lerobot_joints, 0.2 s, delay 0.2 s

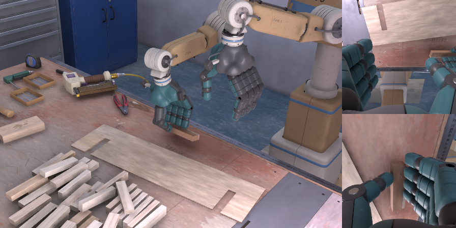R joints 33 20 55 -154 99 -1, 532 -339 60, -19 11 -98, -98 0 19, 20, tips 0 -25 178, 43 21 183, 14 21 183, -14 21 183, -43 21 183. L joints 68 -13 45 4 -107 119, 627 -60 295, 0 0 -100, 0 -100 0, 105, tips 0 69 181, 43 -61 184, 14 -61 184, -14 -61 184, -43 -61 184. Torso joints 680. Camera 1590 529 886, -67 -55 -50, -65 76 3
{"right_j1.pos": 32.9, "right_j2.pos": 20.2, "right_j3.pos": 54.8, "right_j4.pos": -154.4, "right_j5.pos": 98.9, "right_j6.pos": -1.4, "right_grip.pos": 13, "right_thumb_x.pos": 0.0, "right_thumb_y.pos": -24.8, "right_thumb_z.pos": 178.4, "right_index_x.pos": 42.7, "right_index_y.pos": 21.2, "right_index_z.pos": 183.0, "right_middle_x.pos": 14.2, "right_middle_y.pos": 21.2, "right_middle_z.pos": 183.0, "right_ring_x.pos": -14.2, "right_ring_y.pos": 21.3, "right_ring_z.pos": 183.0, "right_little_x.pos": -42.7, "right_little_y.pos": 21.2, "right_little_z.pos": 183.0, "left_j1.pos": 67.7, "left_j2.pos": -12.7, "left_j3.pos": 44.8, "left_j4.pos": 4.4, "left_j5.pos": -106.9, "left_j6.pos": 119.0, "left_grip.pos": 67, "left_thumb_x.pos": 0.0, "left_thumb_y.pos": 69.5, "left_thumb_z.pos": 180.9, "left_index_x.pos": 42.7, "left_index_y.pos": -61.1, "left_index_z.pos": 183.8, "left_middle_x.pos": 14.2, "left_middle_y.pos": -61.1, "left_middle_z.pos": 183.8, "left_ring_x.pos": -14.2, "left_ring_y.pos": -61.1, "left_ring_z.pos": 183.8, "left_little_x.pos": -42.7, "left_little_y.pos": -61.1, "left_little_z.pos": 183.8, "t1.pos": 680.0}

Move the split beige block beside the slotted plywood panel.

{"right_j1.pos": 36.2, "right_j2.pos": 13.1, "right_j3.pos": 51.9, "right_j4.pos": -159.8, "right_j5.pos": 100.7, "right_j6.pos": 0.7, "right_grip.pos": 3, "right_thumb_x.pos": 0.0, "right_thumb_y.pos": -20.7, "right_thumb_z.pos": 177.3, "right_index_x.pos": 42.7, "right_index_y.pos": 18.3, "right_index_z.pos": 182.1, "right_middle_x.pos": 14.2, "right_middle_y.pos": 18.3, "right_middle_z.pos": 182.1, "right_ring_x.pos": -14.2, "right_ring_y.pos": 18.4, "right_ring_z.pos": 182.1, "right_little_x.pos": -42.7, "right_little_y.pos": 18.3, "right_little_z.pos": 182.1, "left_j1.pos": 67.7, "left_j2.pos": -12.8, "left_j3.pos": 44.8, "left_j4.pos": 4.3, "left_j5.pos": -106.9, "left_j6.pos": 119.0, "left_grip.pos": 48, "left_thumb_x.pos": 0.0, "left_thumb_y.pos": 54.6, "left_thumb_z.pos": 180.9, "left_index_x.pos": 42.7, "left_index_y.pos": -42.8, "left_index_z.pos": 183.8, "left_middle_x.pos": 14.2, "left_middle_y.pos": -42.8, "left_middle_z.pos": 183.8, "left_ring_x.pos": -14.2, "left_ring_y.pos": -42.8, "left_ring_z.pos": 183.8, "left_little_x.pos": -42.7, "left_little_y.pos": -42.8, "left_little_z.pos": 183.8, "t1.pos": 680.0}
